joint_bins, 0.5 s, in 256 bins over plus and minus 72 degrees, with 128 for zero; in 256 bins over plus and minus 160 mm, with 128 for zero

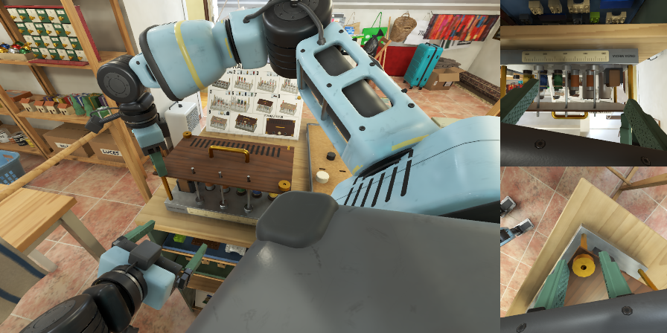R joints -33 145 50 84 118 -75 148, 570 -266 1005, -1 -1 -100, 93 -36 0, 40. L joints 105 15 -99 116 -158 39 -130, 411 -169 954, 33 -83 -45, 94 26 20, 110. Torso joints 419. Base. Head -55 40. Camera 157 -70 1336, 44 -63 -64, -82 -57 0

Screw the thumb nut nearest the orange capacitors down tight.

128 128 128 128 128 128 128 88 128 128 128 128 128 128 128 255 128 128 128 128 128 128
